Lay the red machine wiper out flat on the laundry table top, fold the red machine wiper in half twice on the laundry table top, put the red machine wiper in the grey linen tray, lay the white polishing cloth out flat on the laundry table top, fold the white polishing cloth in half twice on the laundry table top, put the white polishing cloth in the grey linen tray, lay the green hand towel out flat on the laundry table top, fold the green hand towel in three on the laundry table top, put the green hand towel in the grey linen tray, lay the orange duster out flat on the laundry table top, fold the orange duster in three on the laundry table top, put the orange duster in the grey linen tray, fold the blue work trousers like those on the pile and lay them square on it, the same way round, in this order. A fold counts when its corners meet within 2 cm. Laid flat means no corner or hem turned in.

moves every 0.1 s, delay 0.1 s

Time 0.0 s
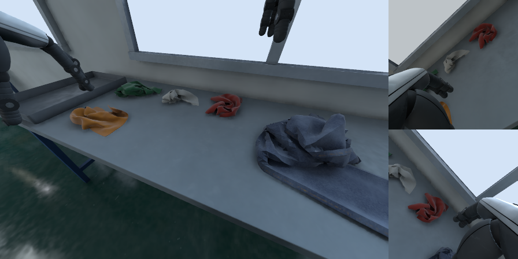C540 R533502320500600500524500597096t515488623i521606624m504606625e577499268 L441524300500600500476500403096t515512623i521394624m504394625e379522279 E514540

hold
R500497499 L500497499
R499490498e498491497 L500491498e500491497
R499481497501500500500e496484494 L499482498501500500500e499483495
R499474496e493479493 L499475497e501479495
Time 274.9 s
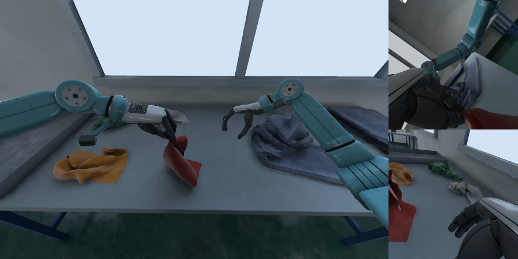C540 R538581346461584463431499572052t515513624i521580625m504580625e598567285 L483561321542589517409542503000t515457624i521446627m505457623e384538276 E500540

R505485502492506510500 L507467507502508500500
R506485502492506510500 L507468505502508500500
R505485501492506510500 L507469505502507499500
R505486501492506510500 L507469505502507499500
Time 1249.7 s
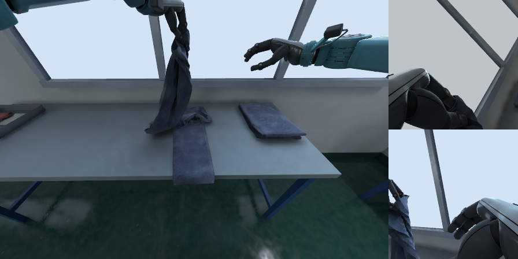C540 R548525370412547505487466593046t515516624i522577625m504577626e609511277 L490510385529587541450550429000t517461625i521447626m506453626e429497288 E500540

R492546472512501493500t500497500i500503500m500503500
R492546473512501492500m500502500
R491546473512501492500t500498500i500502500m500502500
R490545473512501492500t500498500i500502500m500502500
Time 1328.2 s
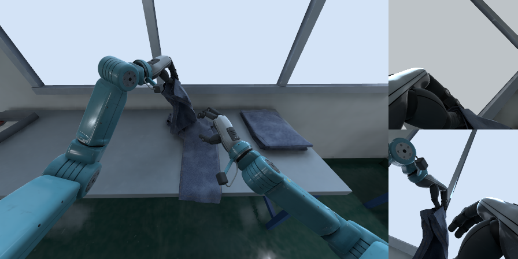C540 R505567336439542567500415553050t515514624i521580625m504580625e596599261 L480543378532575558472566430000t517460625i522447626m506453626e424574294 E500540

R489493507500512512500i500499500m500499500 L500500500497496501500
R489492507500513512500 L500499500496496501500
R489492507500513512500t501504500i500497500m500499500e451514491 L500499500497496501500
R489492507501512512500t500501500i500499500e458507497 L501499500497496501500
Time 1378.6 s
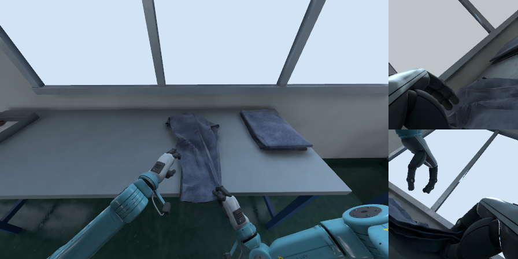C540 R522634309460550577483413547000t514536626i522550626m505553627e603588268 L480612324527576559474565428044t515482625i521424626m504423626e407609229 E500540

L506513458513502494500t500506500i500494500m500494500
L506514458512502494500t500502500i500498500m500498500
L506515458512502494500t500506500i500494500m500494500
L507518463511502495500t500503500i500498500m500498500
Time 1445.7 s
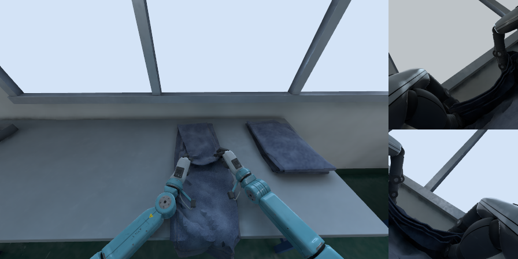C540 R528626351457558570477418553000t512536626i522550626m505551626e589609243 L495627344526557578488582444000t513461624i522449626m503452624e428614242 E500540

R500497501 L500498501
R500490503501498500500 L500490504500499500500
R500482505501497500500 L500481506500498499500
R500478506500497500500 L500476507500497500500
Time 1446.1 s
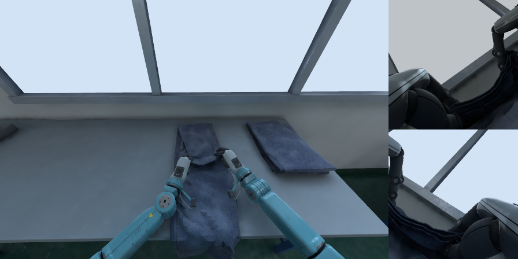C540 R528624352457557570476418552000t512536626i522550626m505551626e590608244 L495625345526557578488582444000t513461624i522449626m503452624e429614242 E500540

R500476506500497500500 L500475508500496500500
R500477506500497500500 L499475508500496500500
R500476508500497500500 L499475509
R499473512 L500471514
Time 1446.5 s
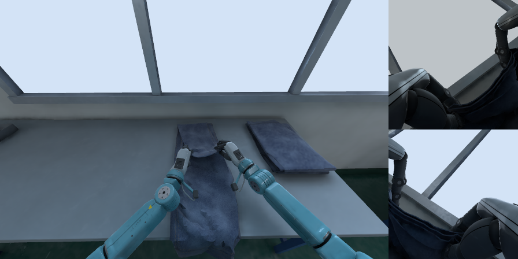C540 R528615354454557568474418551000t512536626i522550626m505551626e594605248 L495615348522557579491582443000t513461624i522449626m503452624e430614245 E500540

R498469517500500500500 L499468520
R498467520500502500500 L499467523500501500500e493487532
R497466520 L497468523500502500500
R497466520500502500500 L496468522
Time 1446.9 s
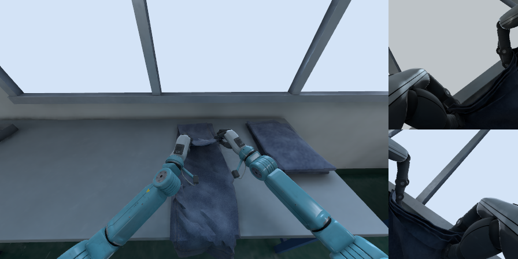C540 R527601362454557568474418551000t512536626i522550626m505551626e593602258 L495601357522557579491582443000t513461624i522449626m503452624e428608259 E500540

R497467520 L497468521500502500500
R497471521 L497471521
R498475521501501501500 L496475521501501500500
R498478521501502501500 L495477521501501500500
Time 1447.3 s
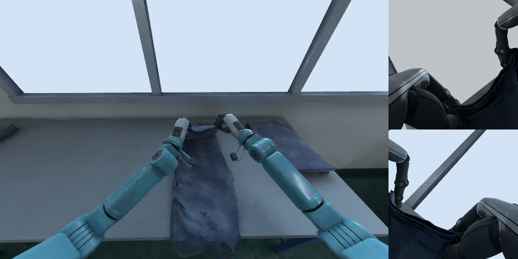C540 R526589369455557568475418552000t512536626i522550626m505551626e591598265 L493590365524557578490582443000t513461624i522449626m503452624e427604267 E500540

R497478520 L496476522501501500500
R498477521 L497476524501501499500e496480523
R499478521501501500500 L498476524e497479523
R499477521501502500500t504522493i498487495 L497476523501501500500e499479521
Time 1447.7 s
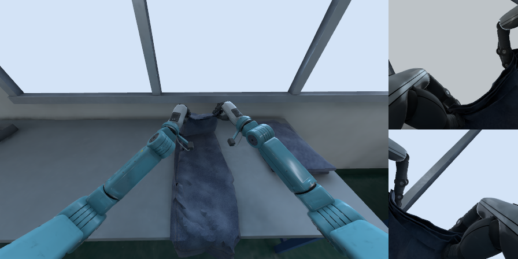C540 R525580378455556569476418552000t512536626i522550626m505551626e588593274 L492580375525556579489582444000t513461624i522449626m503452624e426596277 E500540

R498476522t504521493i498488495 L498476523501502500500e501479519
R497476525501502500500t504522493i498487495 L497478527
R497479529t505525491i498485494m500492496 L496480530500502500500
R497480530501502501500t505528490i498484493 L495481532501502500500
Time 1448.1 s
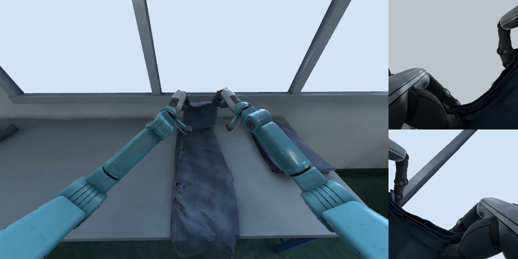C540 R524570388457556571477417551000t512536626i521550626m505551626e584586283 L491570385527555579488583446000t513461624i522449626m503452624e426587285 E500540

R497478530t506531488i497482492m500491495 L494480532
R495479529501502500500t506533486i496481491m500490494 L495480531501501500500
R495481529t506536484i495480490m500489493 L496481530501502500500
R496488525i496480490 L496487526
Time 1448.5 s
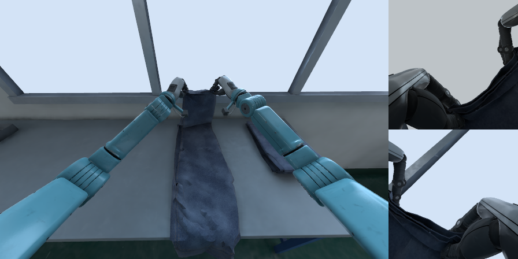C540 R522561401458555573479416551000t512537626i522549625m504551626e579574292 L489562399529555579487584447000t513461624i522449626m503452624e429576293 E500540

R497493521500501500500m502489494 L496492522
R497496518 L498495519500501499500
R496496518500501500500 L498495518
R497497517 L498496517
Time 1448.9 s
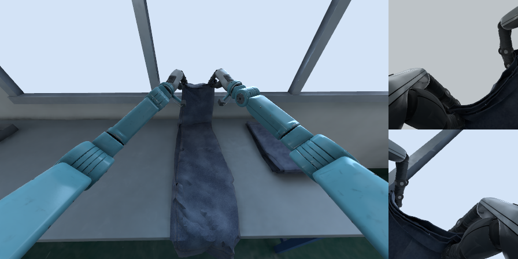C540 R520558411459555573480416551000t511537626i522549625m502551626e575561299 L487558409530554578486584447000t513461624i522449626m503452624e433567298 E500540

R500498516500502500500 L498497517
R502498514 L498498514
R501503509 L499504508
R500507504 L499510503
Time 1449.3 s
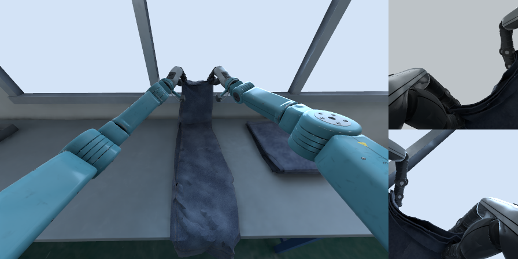C540 R520557417460554574481416551000t511537626i522549625m502551626e567546303 L487557416531554578487584447000t513461624i522449626m503452624e439560301 E500540

R499513501500500500500t506531487i497482491m502490495 L500513501
R500514500t505523492i498487495m502493497 L500512501
R500514500t505520493i498489495m502494497 L500513501
R499514501 L500513501
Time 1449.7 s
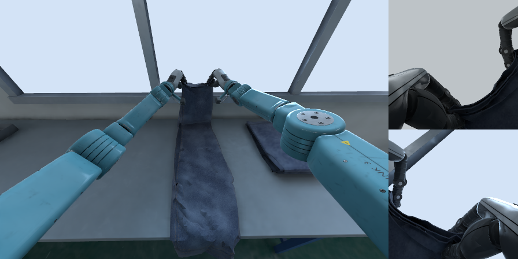C540 R520562418460554574481416551000t512537626i523549625m503551626e561548303 L486562417531554578487584447000t513461624i522449626m503452624e443561300 E500540

R499514501 L499513501
R499510501 L499512501
R499505500t505520494e489506499 L500507500
hold
